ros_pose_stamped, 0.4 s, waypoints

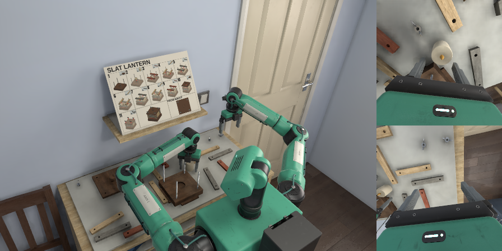R 611 -389 165, 0 0 -100, 0 -100 0, 110. L 561 -92 47, 0 0 -100, -71 -70 0, 70. Base. Camera -385 572 1139, 67 -46 -58, -54 -84 4
right_pose: {position: {x: 0.6112, y: -0.3890, z: 0.1654}, orientation: {x: -1.000, y: 0.000, z: 0.001, w: 0.000}}
right_gripper: {position: 0.1100}
left_pose: {position: {x: 0.5608, y: -0.0915, z: 0.0470}, orientation: {x: -0.923, y: 0.384, z: 0.001, w: 0.001}}
left_gripper: {position: 0.0698}
base: {forward: 0.0000, left: 0.0000, turn_left: 0.000}

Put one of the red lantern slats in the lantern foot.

right_pose: {position: {x: 0.6111, y: -0.3890, z: 0.1653}, orientation: {x: -1.000, y: 0.000, z: 0.000, w: 0.000}}
left_pose: {position: {x: 0.5637, y: -0.0926, z: 0.0462}, orientation: {x: -0.923, y: 0.384, z: 0.001, w: 0.001}}
